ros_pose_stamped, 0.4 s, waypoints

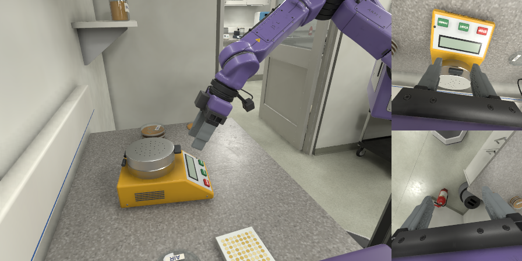R 423 11 432, 0 0 -100, 0 100 0, 94. L 514 549 144, 37 30 -88, -63 77 0, 56. Camera 238 1001 422, 47 -77 -44, -86 -52 -1
right_pose: {position: {x: 0.4235, y: 0.0105, z: 0.4315}, orientation: {x: 0.000, y: 1.000, z: 0.000, w: 0.000}}
right_gripper: {position: 0.0940}
left_pose: {position: {x: 0.5143, y: 0.5493, z: 0.1438}, orientation: {x: -0.326, y: 0.914, z: 0.081, w: 0.229}}
left_gripper: {position: 0.0557}

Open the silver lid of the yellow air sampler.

right_pose: {position: {x: 0.4238, y: 0.0113, z: 0.4313}, orientation: {x: 0.000, y: 1.000, z: 0.000, w: 0.000}}
left_pose: {position: {x: 0.5292, y: 0.5675, z: 0.0985}, orientation: {x: -0.323, y: 0.915, z: 0.080, w: 0.229}}
left_gripper: {position: 0.0003}
